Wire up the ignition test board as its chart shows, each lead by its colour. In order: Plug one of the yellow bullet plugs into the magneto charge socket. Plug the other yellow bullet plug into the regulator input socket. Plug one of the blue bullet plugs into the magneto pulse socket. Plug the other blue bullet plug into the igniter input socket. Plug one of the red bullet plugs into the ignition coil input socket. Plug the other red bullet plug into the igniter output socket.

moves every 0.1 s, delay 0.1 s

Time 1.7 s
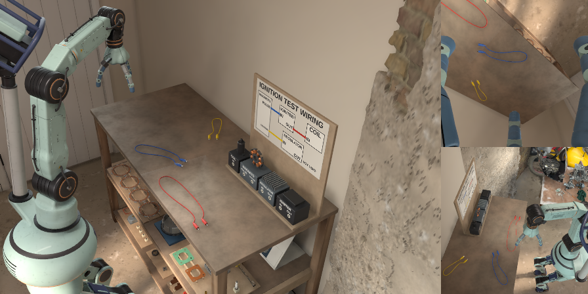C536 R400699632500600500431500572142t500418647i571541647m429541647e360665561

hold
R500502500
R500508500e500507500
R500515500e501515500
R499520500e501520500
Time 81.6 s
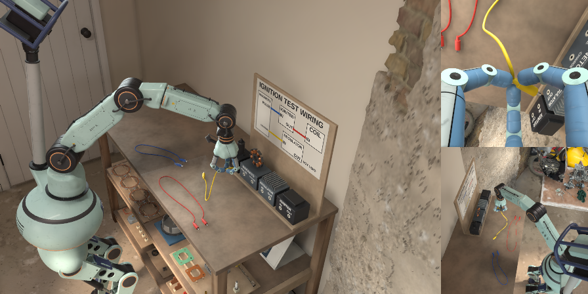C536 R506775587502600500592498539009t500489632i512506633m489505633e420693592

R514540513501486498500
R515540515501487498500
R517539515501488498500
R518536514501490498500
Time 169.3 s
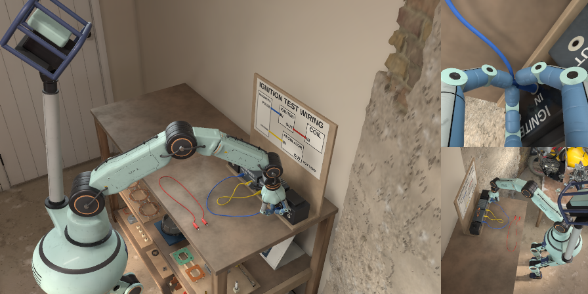C536 R553805564513599509582485555007t500489631i512503633m489503632e466708548

R503500503500500499500
hold
R503500503501500499500
R504500503501500499500
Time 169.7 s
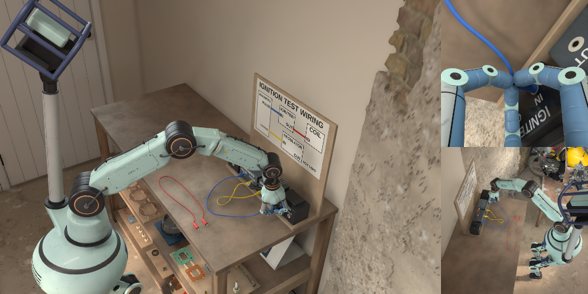C536 R552805564514599509582484555004t500490630i510502631m491501630e465708548

R504500503501500499500
hold
R505500503500500499500
hold
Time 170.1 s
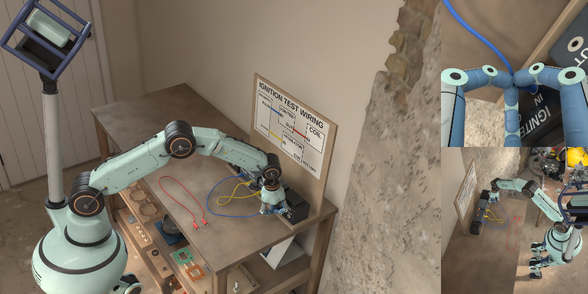C536 R552805564514598510582483554004t500490630i510501631m491501630e465707548

hold
R503500503
R502500502
R501500501
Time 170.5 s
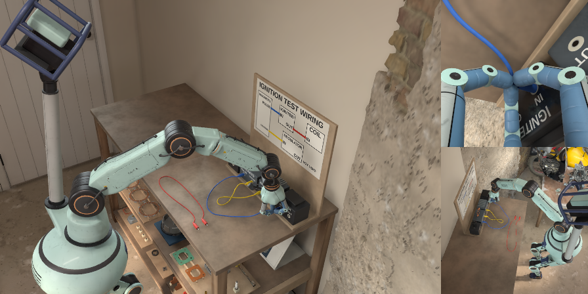C536 R552805564515598510582482554004t500490630i510501631m491501630e465707548

R500500501i490498494
R500500500
R500500500t500506498
R499499500i490497494
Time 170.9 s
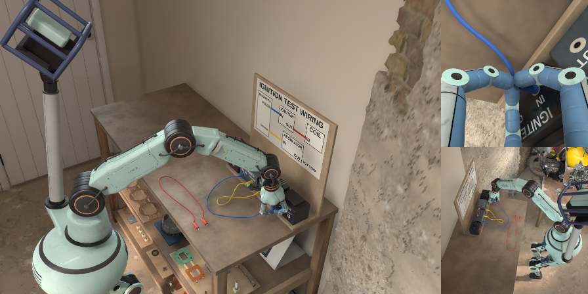C536 R552805563515598510582482554002t500491630i509503631m491502630e465706548

R499499500m509498494
R498500499t500506497i489496493m510497494
R498500499t500504497i490497494m508498495
R498500499t500503498i491497495m507498496
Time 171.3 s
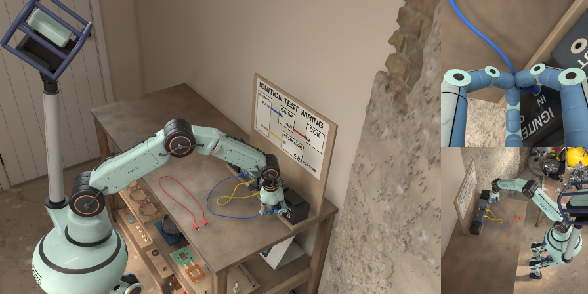C536 R552805563515598510582482554001t500492631i509504632m492503631e464706547

Rt500504498i490496495m508498495
Rt500505497i489495493m509497494
Rt500506496i488494492m510496493
hold
Rt500501498i492497495m505498495
Rt500493501i501502499m496504499
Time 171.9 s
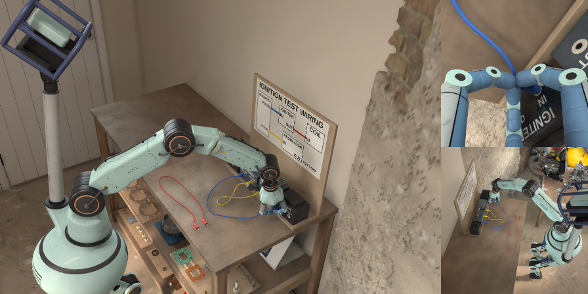C536 R551805563515598510582482554001t500493631i510504632m492503632e464706547

Rt500487503i507505501m490507501
Rt500486502i509506501m490508501
R499500500t500492501i509505501
Ri504502500
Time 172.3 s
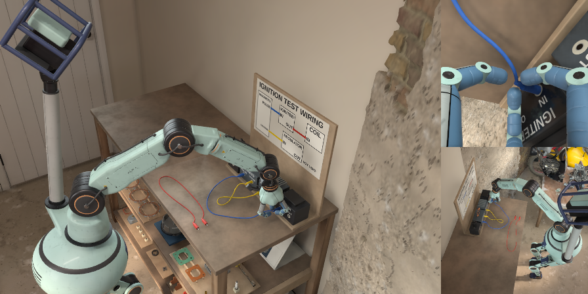C536 R551805563515598510582482554024t500480633i517510633m483510632e464705547

Rm499500500
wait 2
R499500499
R498499499
R498498499
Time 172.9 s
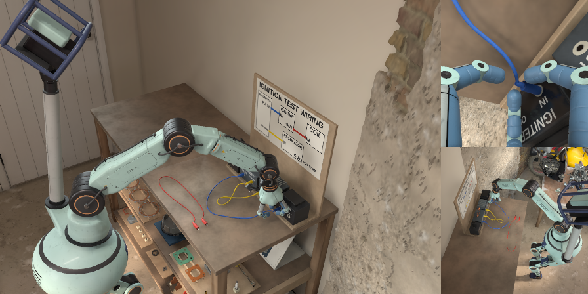C536 R551805563515598510582482554026t500479633i518510633m482510632e464705547

R498494499
R497489498
R490479495499503501500
R482471491499506502500
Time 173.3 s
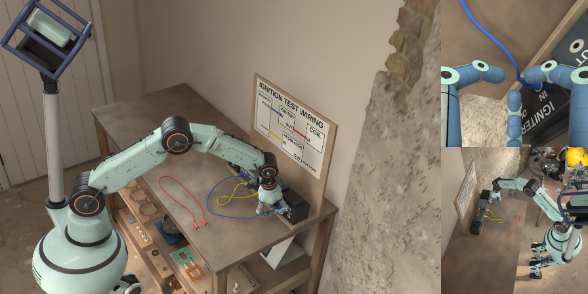C536 R549801562515598510582482554026t500479633i518510633m482510632e462703547

R478473491498508503500
R480483492498508504500
R488493496499505503500
hold
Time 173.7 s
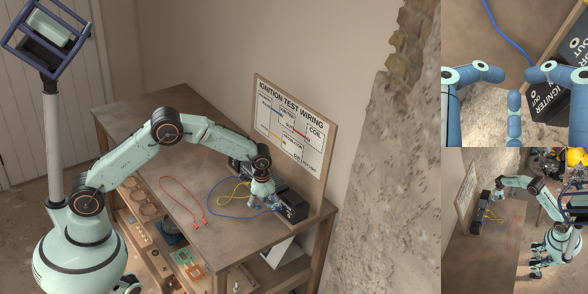C536 R541792558512599506588486545026t500479633i518510633m482510632e455693546

R500500500
hold
hold
R499500500500501501500
R497499500500503501500
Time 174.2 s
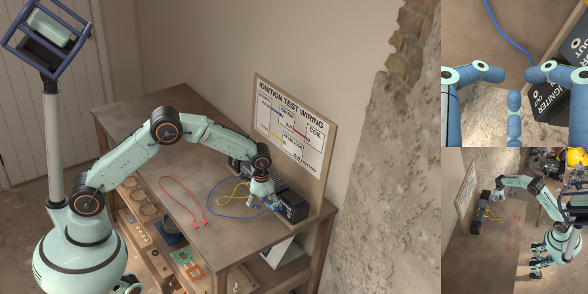C536 R540792558512599506589487544026t500479633i518510633m482510632e455693546

R494500499500505501500
R491500499500507501500
R488500498500511501500
R485500498499514502500
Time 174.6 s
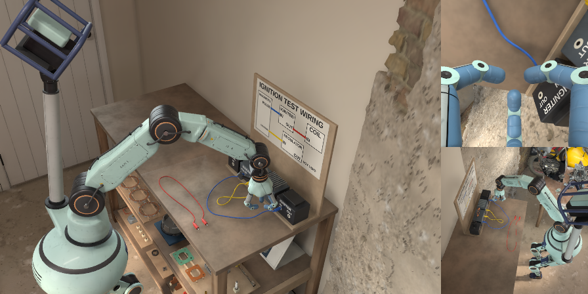C536 R538791558510599505592489538026t500479633i518510633m482510632e454692546

R483500498499516502500
R481499499500517502500
R478500498500517502500
R477501498500517502500
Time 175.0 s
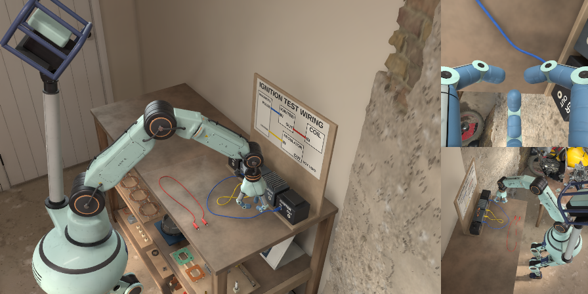C536 R531791557509600502598491516026t500479633i518510633m482510632e449687546

R476501499500517502500
R475500500500517503500
R475500499500517503500
R474501499499517502500
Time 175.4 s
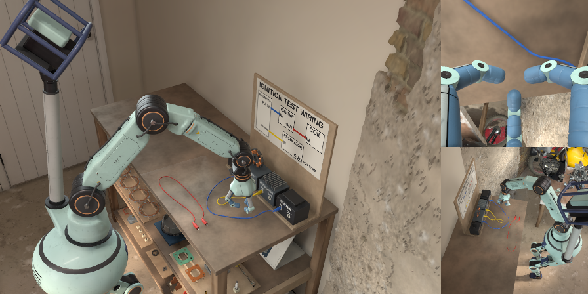C536 R520792556506600500599494490026t500479633i518510633m482510632e443682547

R473500499499517502500
R473499500500517502500
R472500501500517502500
R472501501500517502500
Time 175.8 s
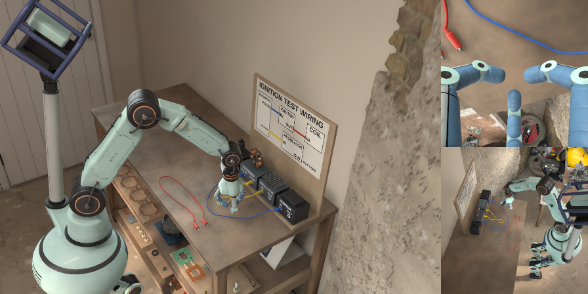C536 R508792556504600498593496465026t500479633i518510633m482510632e437677547

R471502501499517503500
R472504501499517503500
R470508501500517502500
R468512502500517502500
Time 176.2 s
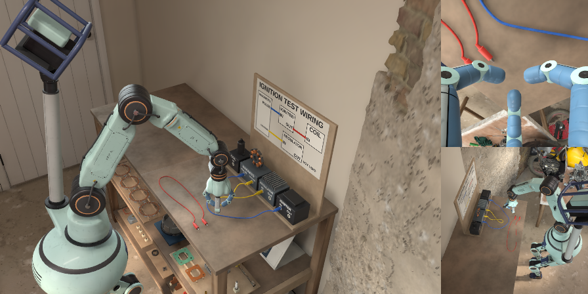C536 R496793556500600497581498442026t500479633i518510633m482510632e431674547

R469515502499516502500
R472516502499514502500
R476515502500512501500
R480512502500509501500
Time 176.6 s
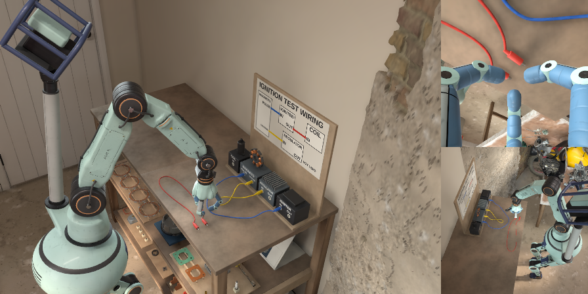C536 R483799557497600497565499424026t500479633i518510633m482510632e427672547

R486507502500506501500
R492504501500504501500
hold
R499500500
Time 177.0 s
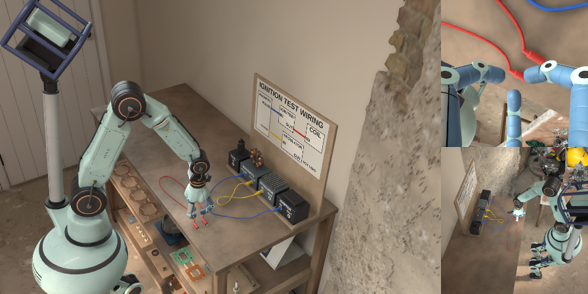C536 R476803557495600497556500417026t500479633i518510633m482510632e426672548

hold
hold
R501501501
R503502501
R506502502
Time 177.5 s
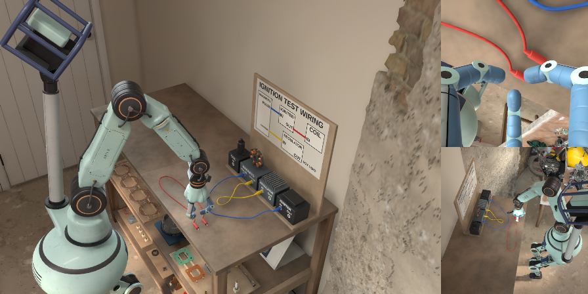C536 R476803558495600497556500417026t500479633i518510633m482510632e426672548

R508503503499500501500
R510506504499500502500
R511509504499500502500
R509510503
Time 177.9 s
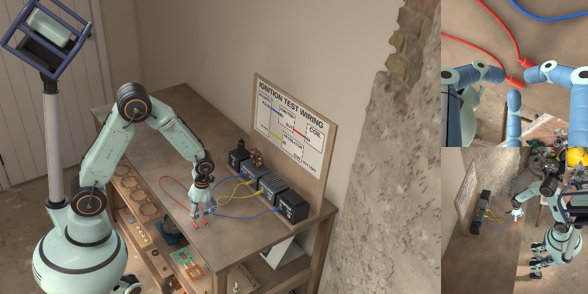C536 R480805559493600496556500417026t500479633i518510633m482510632e430674549

R506511502
R503512501
R501512501
R501510500
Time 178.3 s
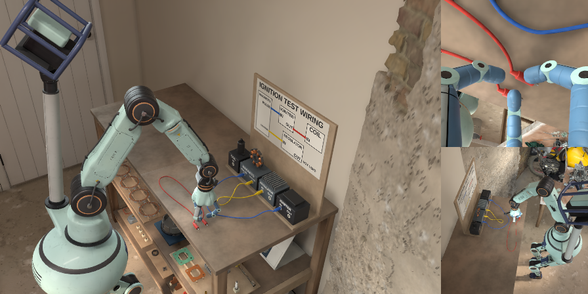C536 R482810560493600495556500417026t500479633i518510633m482510632e436678551

R500509500
R500507500
R500504500
hold
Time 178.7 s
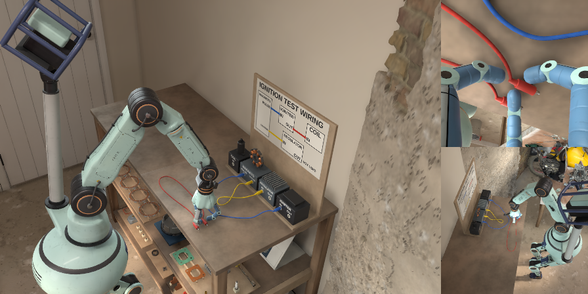C536 R482813560493600495556500417026t500479633i518510633m482510632e438679552

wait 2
Rt500506500i496498500m504498500
hold
Ri496498500m504498500
Rt500504500i496497500m504498500
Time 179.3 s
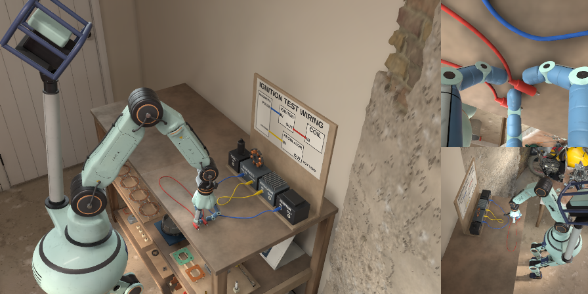C536 R482813560493600495556500417019t500483633i516509633m484509632e438679552

Rt500504500i496497500m504498500
Rt500504500i496497500m504498500
Rt500505500i495498500m504498500
Rt500505500i500501500m500500499
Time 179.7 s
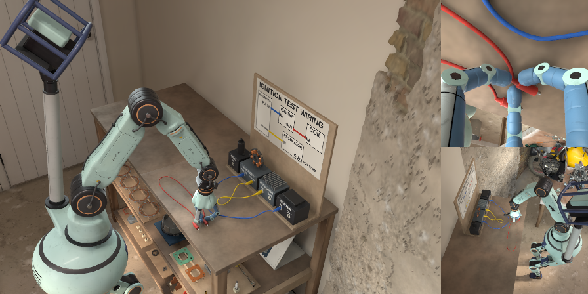C536 R482813560493600495556500417010t500488633i512506633m488507633e438679552

Rt500502498i497499498m503499498
Rt500504497i494497496m506496496
Rt500503497i493496496m507496497
hold
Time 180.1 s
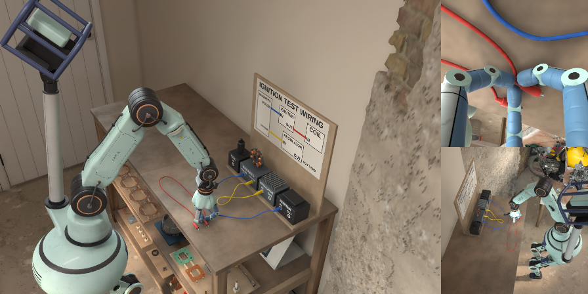C536 R482813560493600495556500417005t500492632i510506632m490506632e438679552

hold
R500497500t500501500i497499499m503500499
R500493500
R500491499
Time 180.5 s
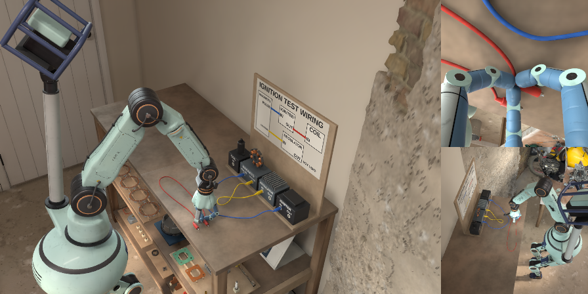C536 R482813560493600495556500417003t500492632i509505632m490504632e437679551

R500490499m503499498
R500490500i496498498
R500491501
hold
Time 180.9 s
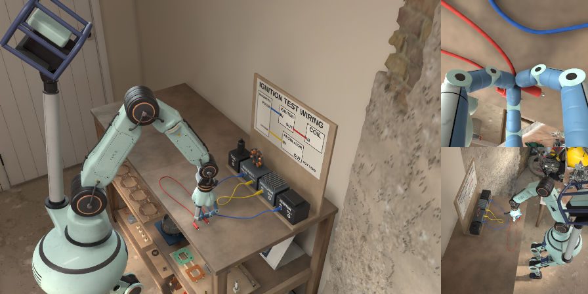C536 R482809560493600496556500417003t500492632i509505633m490504633e435677551

R500498500
hold
hold
R501499501499499500500
R502496502500498500500
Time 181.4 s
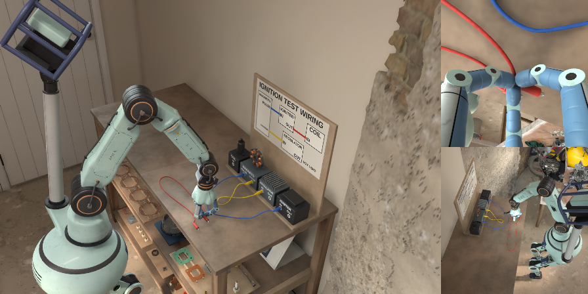C536 R482807560493600495556500417003t500492632i509505633m490504633e434677550

R504492505501496500500
R506489507501493499500
R508485509501490499500
R509482512501488499500
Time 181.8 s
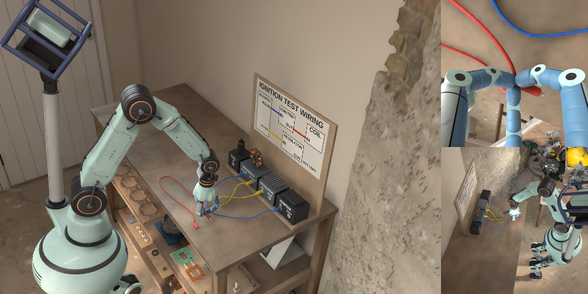C536 R484804562494600495563500423003t500492632i509505633m490504633e432675551

R509481514501486499500
R509482516501485499500
R510484518501485499500
R510487519501484499500
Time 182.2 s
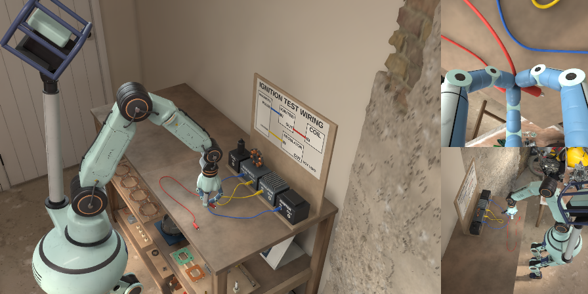C536 R488795569497600496578500438003t500492632i509505633m490504633e429674552

R509492519501484499500
R508495521502484499500
R506496524502485499500
R504497525501485499500
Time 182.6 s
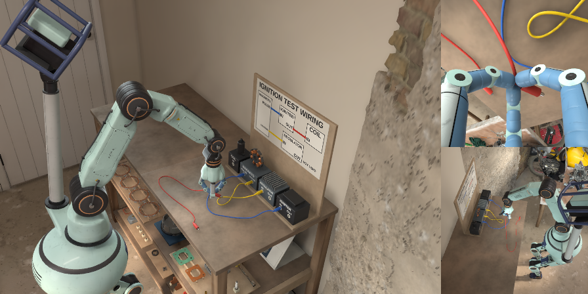C536 R492792578499600497591500458003t500492632i509505633m490504633e430675554

R502497527501484499500
R501498529501484500500
R501498528501485500500
R501497529501485499500
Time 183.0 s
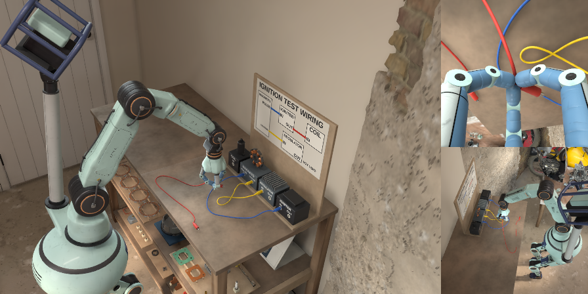C536 R493791588500600498598499478003t500492632i509505633m490504633e431676557

R500498529501485499500
R500499529501484499500
R501501527501484499500
R500503526501484499500
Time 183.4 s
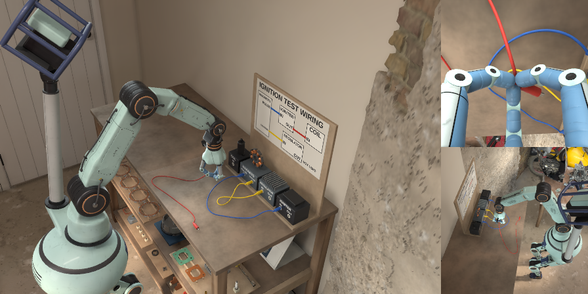C536 R493790601502600499600498501003t500492632i509505633m490504633e432679562

R499505527501483499500
R498507528501483499500
R499510527501484499500
R501513526501484499500
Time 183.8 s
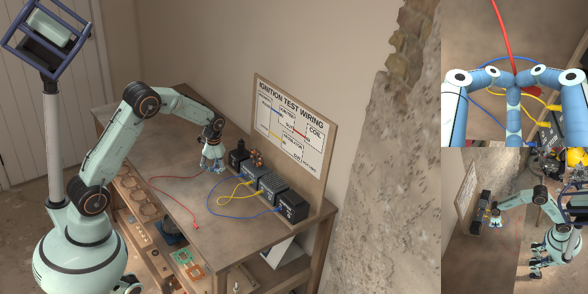C536 R493792613503600501596497526003t500492632i509505633m490504633e433682568

R505514524501485499500
R508514521500487499500
R512515517500490500500
R513516515501492500500
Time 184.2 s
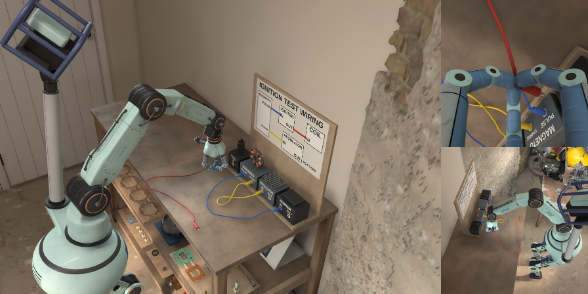C536 R494798623504600502588496547003t500492632i509505633m490504633e437688574

R512514512501495500500
R510512511500497499500
R508508508500498499500
R504504505
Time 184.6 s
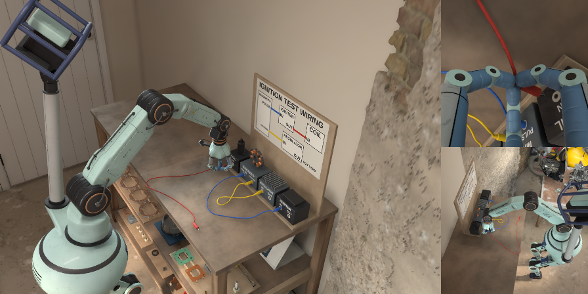C536 R500804629504600502584496554003t500492632i509505633m490504633e442696579

R502502502
hold
hold
hold
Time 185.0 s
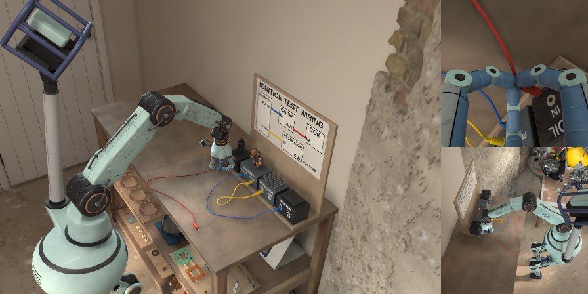C536 R501805630504600502583495555003t500492632i509505633m490504633e443698580

hold
R501499500
R503499501500499500500
R504499501500499501500
R504499502
R503499502
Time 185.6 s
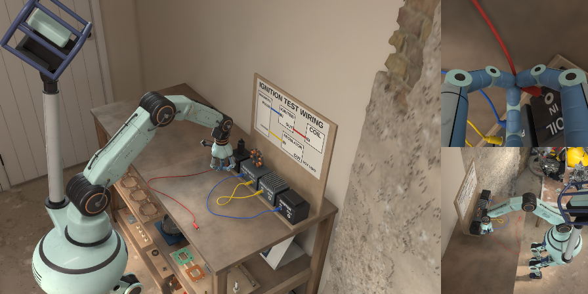C536 R502805631503600502583496556003t500492632i509505633m490504633e443698580

R502500501
R502500501
hold
R500500500
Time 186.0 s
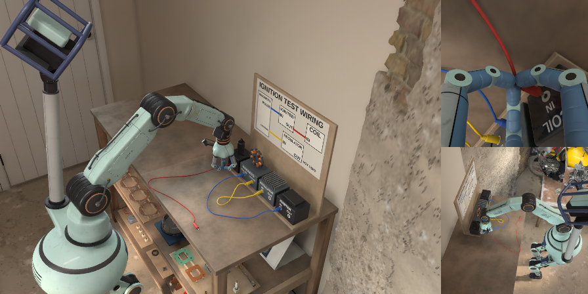C536 R503805631503600502583496556003t500492632i509505633m490504633e444699580

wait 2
R501500500
R502501500
R502501500
R502500501
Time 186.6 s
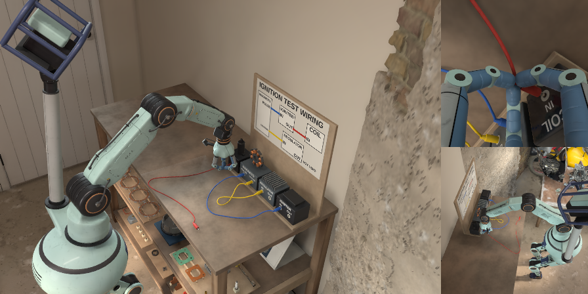C536 R503805631503600502583496556003t500492632i509505633m490504633e444700580

R502500502
R502500502
R502500502t500502499
R502500501
